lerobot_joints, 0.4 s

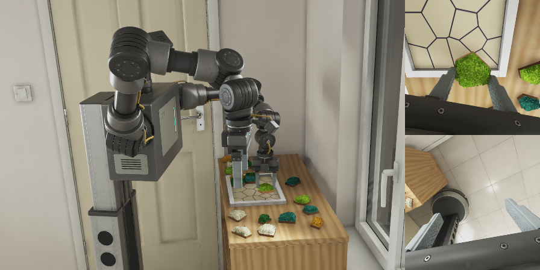R joints -18 144 16 105 -62 45 134, 449 -446 433, 0 0 -100, 0 -100 0, 110. L joints 87 43 -109 113 -71 -10 68, 454 293 79, 1 0 -100, 100 -1 1, 57. Torso joints 762. Base. Camera 600 -1557 895, -21 93 -30, 98 20 -5
{"right_j1.pos": -18.1, "right_j2.pos": 143.5, "right_j3.pos": 16.5, "right_j4.pos": 105.0, "right_j5.pos": -62.3, "right_j6.pos": 44.7, "right_j7.pos": 133.7, "right_grip.pos": 100, "left_j1.pos": 87.2, "left_j2.pos": 42.8, "left_j3.pos": -108.9, "left_j4.pos": 112.6, "left_j5.pos": -71.2, "left_j6.pos": -10.2, "left_j7.pos": 67.8, "left_grip.pos": 51, "t1.pos": 761.6, "forward.pos": 0.0, "left.pos": 0.0, "turn_left.pos": 0.0}

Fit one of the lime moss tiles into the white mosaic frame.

{"right_j1.pos": -18.1, "right_j2.pos": 143.6, "right_j3.pos": 16.5, "right_j4.pos": 105.0, "right_j5.pos": -62.3, "right_j6.pos": 44.7, "right_j7.pos": 133.6, "right_grip.pos": 100, "left_j1.pos": 87.2, "left_j2.pos": 60.8, "left_j3.pos": -110.3, "left_j4.pos": 118.5, "left_j5.pos": -70.4, "left_j6.pos": -12.0, "left_j7.pos": 83.0, "left_grip.pos": 40, "t1.pos": 761.0, "forward.pos": 0.1, "left.pos": 0.0, "turn_left.pos": 0.0}
